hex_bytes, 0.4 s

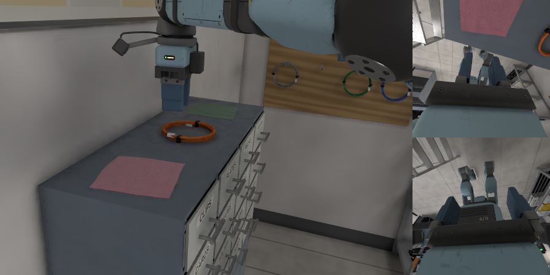R 308 84 782, 0 100 0, 32 0 95, 94. L -47 176 652, 1 100 -1, 18 0 98, 34. Camera 1446, 2 35 94, 100 -6 0

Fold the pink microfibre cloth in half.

800800800800800800000A64A5696F7FF802781B10
